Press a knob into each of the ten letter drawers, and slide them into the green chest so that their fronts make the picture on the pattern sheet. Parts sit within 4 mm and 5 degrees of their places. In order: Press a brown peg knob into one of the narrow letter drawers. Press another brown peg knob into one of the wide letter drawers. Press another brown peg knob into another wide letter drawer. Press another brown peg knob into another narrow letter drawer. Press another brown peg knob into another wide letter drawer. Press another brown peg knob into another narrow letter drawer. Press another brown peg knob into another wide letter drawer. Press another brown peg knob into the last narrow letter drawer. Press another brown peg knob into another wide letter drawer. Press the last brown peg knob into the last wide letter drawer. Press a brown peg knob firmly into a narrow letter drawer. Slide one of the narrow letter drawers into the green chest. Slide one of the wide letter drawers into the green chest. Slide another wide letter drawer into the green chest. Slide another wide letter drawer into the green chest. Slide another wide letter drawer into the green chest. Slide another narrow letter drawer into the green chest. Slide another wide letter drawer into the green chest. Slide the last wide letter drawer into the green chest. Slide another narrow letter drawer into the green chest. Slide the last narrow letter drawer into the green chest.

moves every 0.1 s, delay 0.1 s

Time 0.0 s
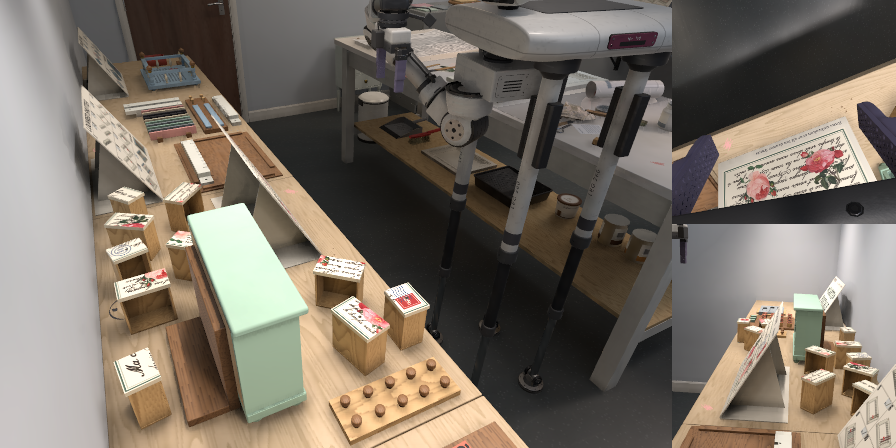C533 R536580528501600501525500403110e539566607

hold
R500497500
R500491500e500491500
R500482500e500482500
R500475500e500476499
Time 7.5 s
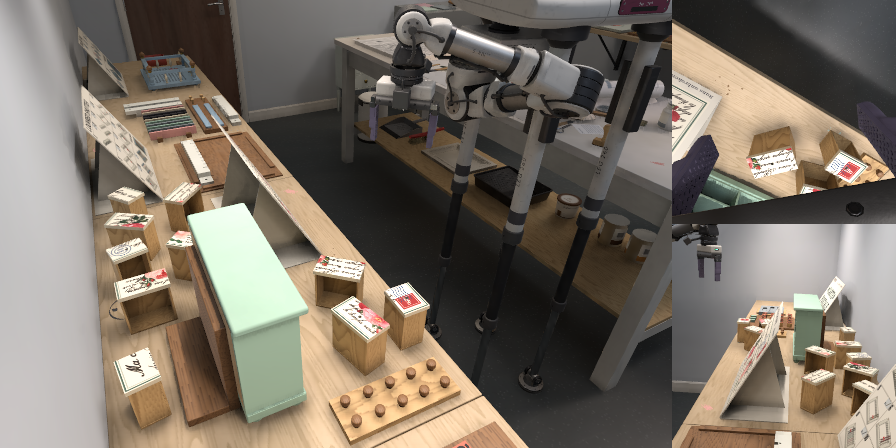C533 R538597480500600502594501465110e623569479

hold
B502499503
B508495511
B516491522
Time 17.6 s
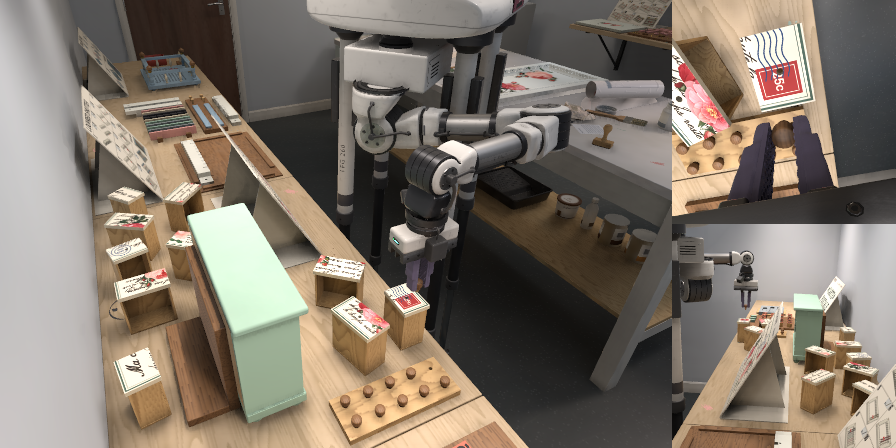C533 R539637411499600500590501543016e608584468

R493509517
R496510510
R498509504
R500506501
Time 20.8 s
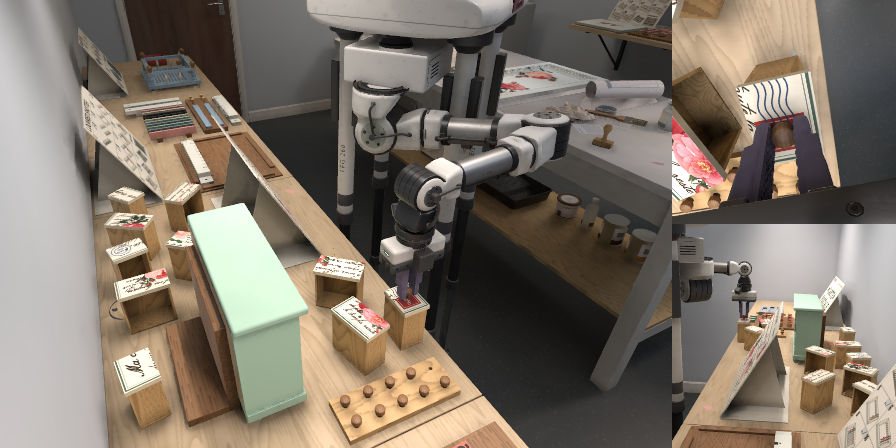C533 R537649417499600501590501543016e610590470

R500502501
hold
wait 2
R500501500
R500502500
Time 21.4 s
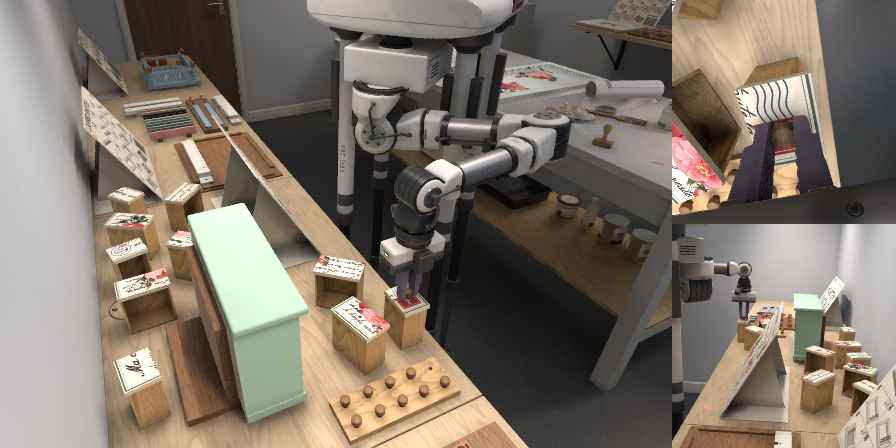C533 R537649417499600501590501543016e610590470

R500502500
R500502500
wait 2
R500503500
R500504501
R501505501
hold
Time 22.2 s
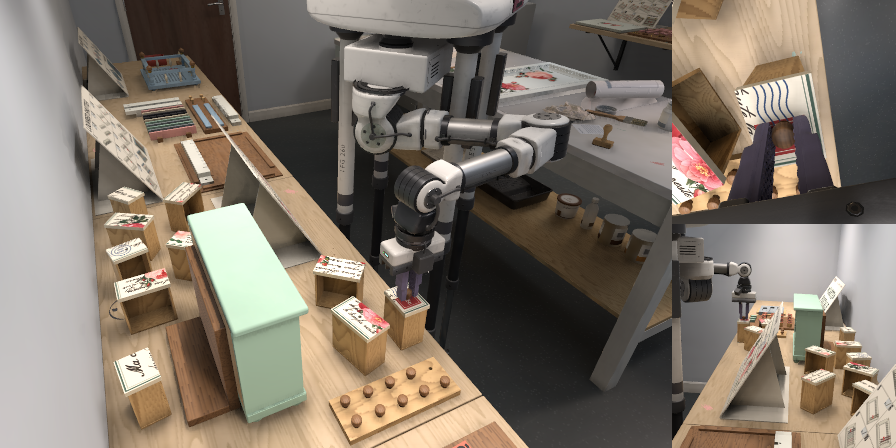C533 R537650417499600500590501543016e610590470

hold
R501503501
R501502501
R501500500
R501498500
hold
R500497500
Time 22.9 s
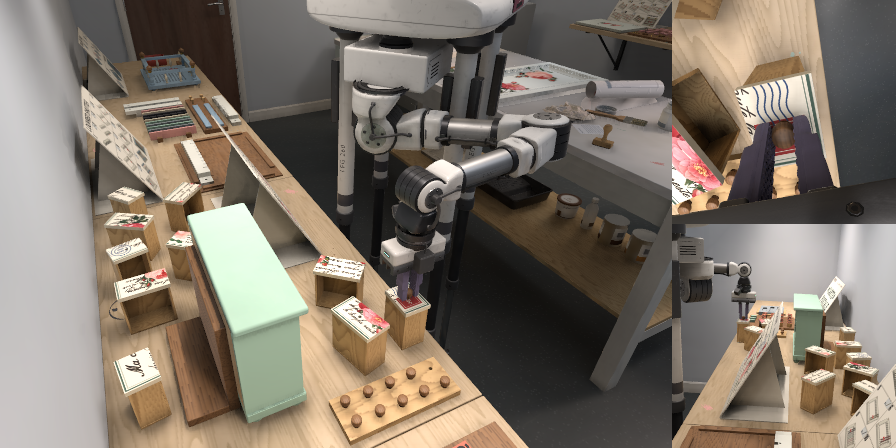C533 R537649417499600501590501543016e610590471

hold
hold
hold
R500502500
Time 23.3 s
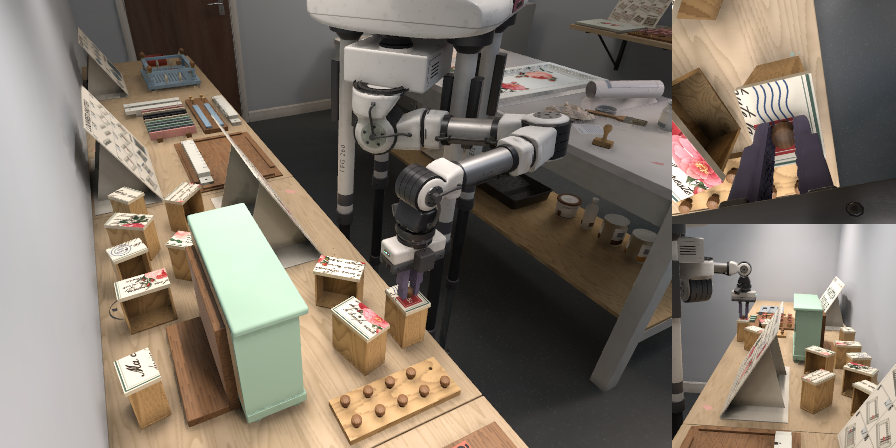C533 R537649417499600501590501543016e610590471

R500504500500500500520
hold
hold
hold
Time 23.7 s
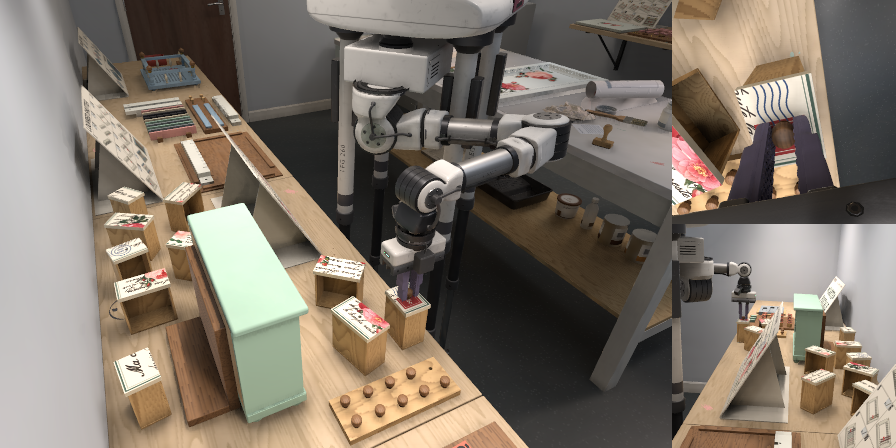C533 R537650417499600501590501543023e610590471

hold
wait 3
R500497500
R499493500
R500485497
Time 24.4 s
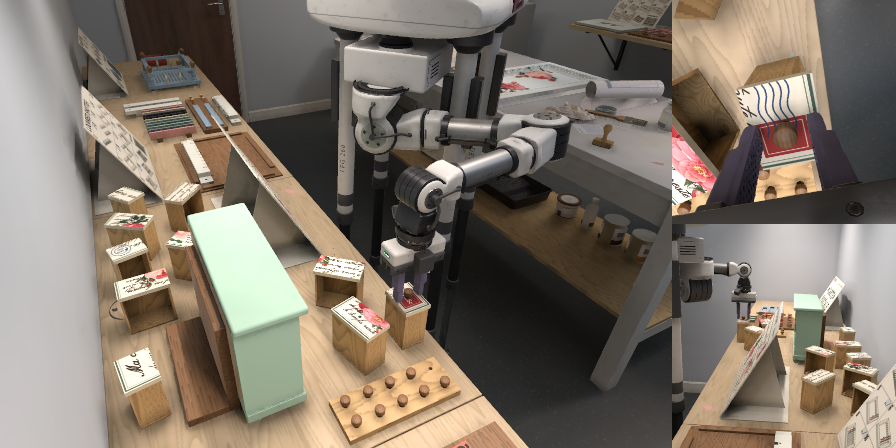C533 R537649417499600501590501543036e610590471

R500480493
R499480482
R498483469
R499491459
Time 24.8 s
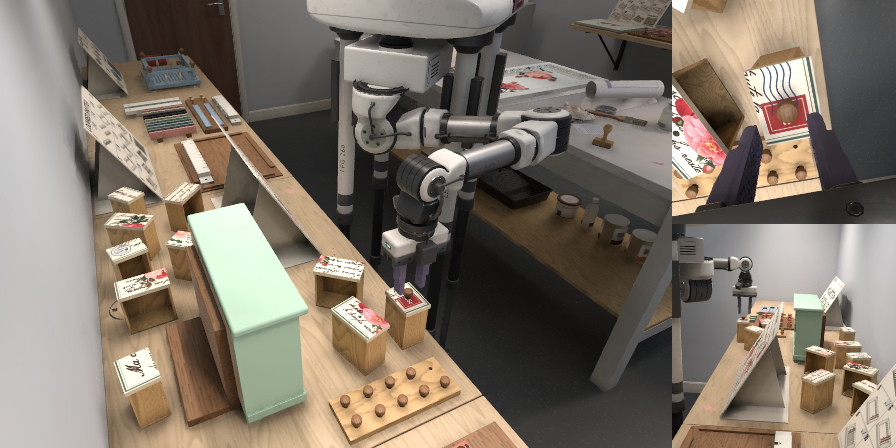C533 R537642414499600501590501543036e609587469

R500499456
R500510458
R499519461
R498530471
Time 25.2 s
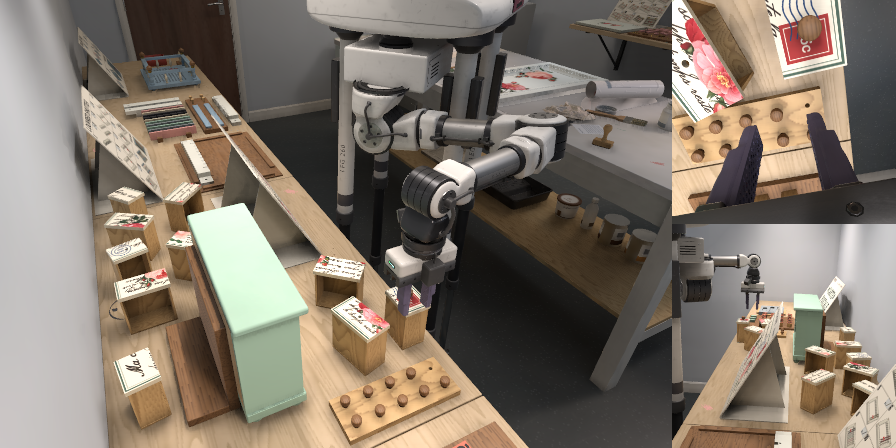C533 R536641397499600501590501543036e602587459

R499537482
R500541492
R500540497
R500536500
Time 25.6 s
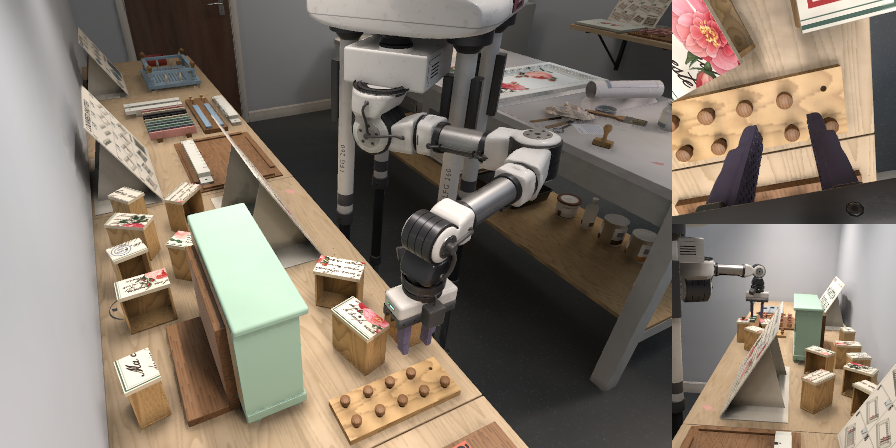C533 R536653388499600501590500543036e599594453

R499530501
R500523501
R500519500
R500513500
